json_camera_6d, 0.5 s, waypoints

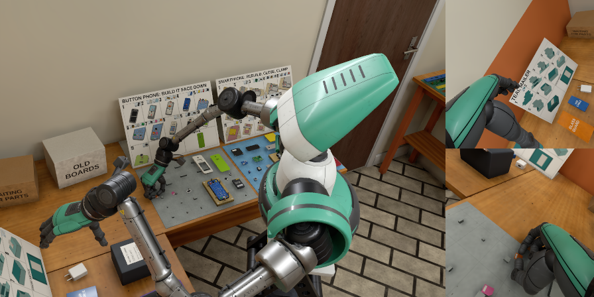R -267 195 1712, 6 86 51, -74 38 -55, 1, tips 18 34 106, 18 57 107, 6 44 67, -10 41 60, -21 40 54. L -326 201 960, -10 76 64, 99 13 0, 96, tips 15 12 123, 21 -106 124, 4 -106 125, -13 -107 122, -28 -104 102. Base. Camera 2098, 11 -76 -64
{"right": {"position": [-0.267, 0.195, 1.712], "rotation": [0.668, 0.351, -0.657, -0.742, 0.381, -0.551], "gripper": 0.001, "thumb": [0.018, 0.034, 0.106], "index": [0.018, 0.057, 0.107], "middle": [0.006, 0.044, 0.067], "ring": [-0.010, 0.041, 0.060], "little": [-0.021, 0.040, 0.054]}, "left": {"position": [-0.326, 0.201, 0.960], "rotation": [0.085, -0.639, 0.764, 0.991, 0.135, 0.003], "gripper": 0.096, "thumb": [0.015, 0.012, 0.123], "index": [0.021, -0.106, 0.124], "middle": [0.004, -0.106, 0.125], "ring": [-0.013, -0.107, 0.122], "little": [-0.028, -0.104, 0.102]}, "base": [0.000, 0.000, 0.000]}

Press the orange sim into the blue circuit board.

{"right": {"position": [-0.266, 0.189, 1.707], "rotation": [0.668, 0.351, -0.657, -0.742, 0.381, -0.551], "gripper": 0.000, "thumb": [0.018, 0.037, 0.105], "index": [0.018, 0.055, 0.106], "middle": [0.006, 0.044, 0.067], "ring": [-0.010, 0.041, 0.061], "little": [-0.021, 0.040, 0.055]}, "left": {"position": [-0.326, 0.201, 0.960], "rotation": [0.085, -0.639, 0.764, 0.991, 0.135, 0.003], "gripper": 0.096, "thumb": [0.015, 0.012, 0.123], "index": [0.021, -0.106, 0.124], "middle": [0.004, -0.106, 0.125], "ring": [-0.013, -0.107, 0.122], "little": [-0.028, -0.104, 0.102]}, "base": [0.000, 0.000, 0.001]}
